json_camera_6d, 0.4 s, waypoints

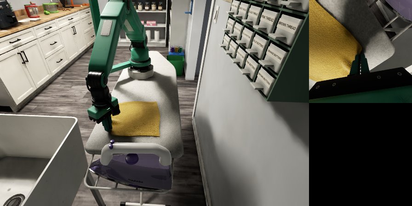R -189 100 687, 0 81 59, -53 50 -69, 4. Camera 1389, 0 -81 -59
{"arm": {"position": [-0.189, 0.100, 0.687], "rotation": [0.849, 0.309, -0.428, -0.528, 0.499, -0.687], "gripper": 0.004}}

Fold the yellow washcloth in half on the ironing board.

{"arm": {"position": [-0.194, 0.034, 0.723], "rotation": [0.997, -0.043, 0.057, 0.072, 0.583, -0.810], "gripper": 0.004}}
